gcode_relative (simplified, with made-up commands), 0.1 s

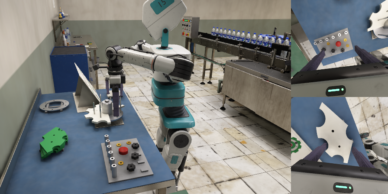R 399 -377 34, 0 0 -100, -90 43 0, 110. L 360 388 255, 0 0 -100, 0 -100 0, 128. Base. Camera 324 1375 699, -9 -92 -37, -100 10 1

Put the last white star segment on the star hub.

T1 G91 G1 X0.0 Y0.0 Z0.0 A0.0 B0.0 C0.0 S70.1
